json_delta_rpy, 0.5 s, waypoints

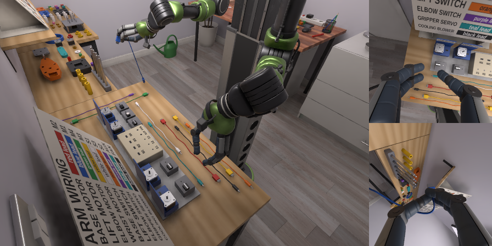R 331 -354 1118, 69 -63 -35, 64 32 70, 0, tips 0 -6 142, 12 -2 143, -12 15 147. L 405 295 1040, 38 6 -92, 9 -100 -3, 26, tips 0 22 145, 12 -20 146, -12 -20 146. Base. Camera 663 546 1502, -43 -57 -70, -81 59 2

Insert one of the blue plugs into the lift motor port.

{"right": {"position": {"x": -4.1, "y": 124.9, "z": -30.9}, "rotation": {"roll": -2.3, "pitch": 8.4, "yaw": 32.4}, "thumb": {"thumb_x": 0.0, "thumb_y": 18.0, "thumb_z": -10.0}, "index": {"index_x": 0.0, "index_y": -12.0, "index_z": -6.0}, "middle": {"middle_x": 0.0, "middle_y": -23.0, "middle_z": -10.9}}, "left": {"position": {"x": 0.7, "y": -0.7, "z": -0.1}, "grip": 0.21, "thumb": {"thumb_x": 0.0, "thumb_y": 0.3, "thumb_z": 0.1}, "index": {"index_x": 0.0, "index_y": -0.4, "index_z": 0.1}, "middle": {"middle_x": 0.0, "middle_y": -0.3, "middle_z": 0.1}}, "base": {"forward": 0.1, "left": 0.0, "turn_left": 0.0}}
